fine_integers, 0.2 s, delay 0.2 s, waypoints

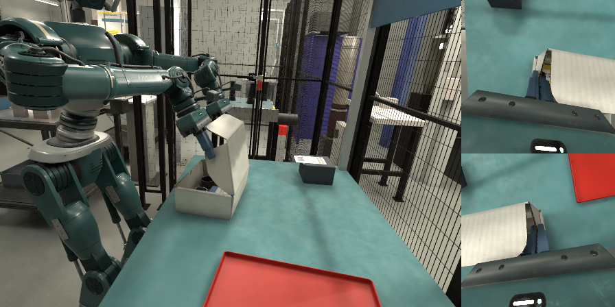R 512 -134 192, 50 2 -87, 4 -100 0, 2. L 511 99 189, 49 -2 -87, -6 -100 -1, 2. Base. Camera 720 -799 442, -21 92 -34, 97 24 5
51205,-13432,19201,-30279,-684,-8090,178,51090,9938,18902,30361,-903,7964,178,0,0,0

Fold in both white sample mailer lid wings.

50086,-12923,18219,-29986,482,-9381,0,50235,9345,18210,30031,325,9555,76,18,-17,1
